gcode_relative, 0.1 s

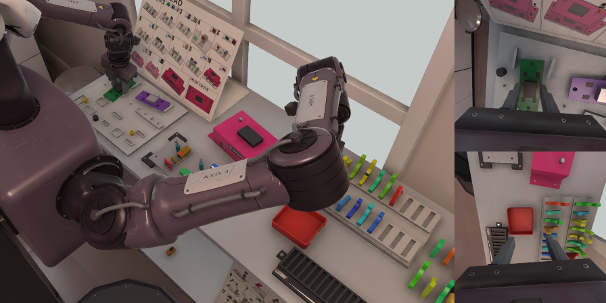R 524 -309 204, 0 0 -100, 99 13 0, 60. L 483 428 28, -3 22 -98, 16 -96 -22, 37. Base. Camera -73 -594 1038, 46 44 -77, 69 -73 0

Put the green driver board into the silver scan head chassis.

T2 G91 G1 X0.0 Y0.0 Z0.0 A0.0 B0.1 C0.0 S0.5
